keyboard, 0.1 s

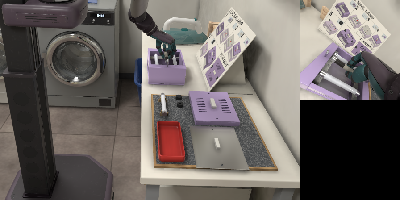R 104 590 1420, 12 99 0, 99 -12 3, 6, tips 16 36 123, 23 57 125, 7 58 125, -10 41 58, -21 40 52. Base. Camera 685, 3 50 86, 100 -5 0

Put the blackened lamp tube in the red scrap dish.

> r14 x6
